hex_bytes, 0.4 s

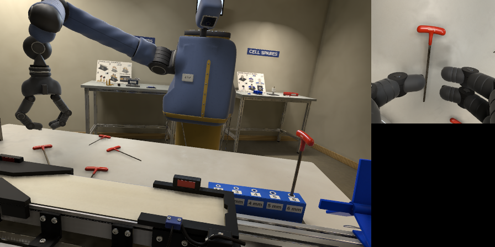R -461 248 750, 4 100 -1, 76 -3 65, 20, tips 0 -22 159, 15 20 160, -15 21 160. Base. Camera 1087, 2 25 97, 100 -8 0

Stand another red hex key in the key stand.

88F7B082983F83A8D0DDF800800800800800800800800800800800800
